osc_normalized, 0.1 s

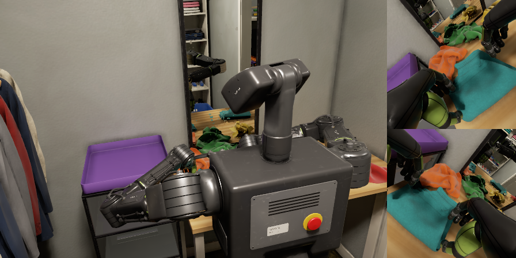R 518 -48 890, 9 8 -99, 99 14 10, 43, tips 15 18 124, 21 76 126, 4 76 125, -13 77 121, -28 79 109. L 526 103 890, 8 -9 -99, -98 20 -10, 43, tips 15 -18 125, 21 -76 125, 4 -76 125, -13 -77 122, -28 -79 109. Base. Camera -525 300 1580, 90 -18 -40, -22 -97 -6

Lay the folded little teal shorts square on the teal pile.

[-0.003, 0.000, 0.001, 0.000, 0.000, 0.000, 0.09, 0.000, 0.000, 0.000, 0.000, 0.000, 0.000, 0.000, 0.000, 0.000, 0.000, 0.000, 0.000, 0.000, 0.000, 0.000, -0.003, -0.001, -0.002, -0.002, -0.003, 0.000, 0.09, 0.000, 0.000, 0.000, 0.000, 0.000, 0.000, 0.000, 0.000, 0.000, 0.000, 0.000, 0.000, 0.000, 0.000, 0.000, 0.000, 0.000, 0.000]
